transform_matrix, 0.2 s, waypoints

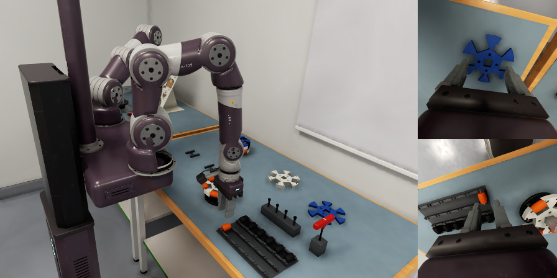R 271 -269 75, 0 1 -100, 10 99 1, 30. L 306 325 48, 0 0 -100, 1 100 0, 80. Base. Camera -246 -859 669, 54 73 -41, 81 -58 4
right matrix: -0.995 0.103 0.002 0.271 0.103 0.995 0.013 -0.269 0.000 0.014 -1.000 0.075; gripper: 0.030
left matrix: -1.000 0.006 -0.004 0.306 0.006 1.000 0.001 0.325 0.004 0.001 -1.000 0.048; gripper: 0.080
base: 0.000 0.000 0.000

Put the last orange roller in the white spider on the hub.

right matrix: -1.000 0.009 -0.006 0.266 0.009 1.000 0.002 -0.281 0.006 0.002 -1.000 0.057
left matrix: -1.000 0.006 -0.004 0.306 0.006 1.000 0.002 0.325 0.004 0.002 -1.000 0.047
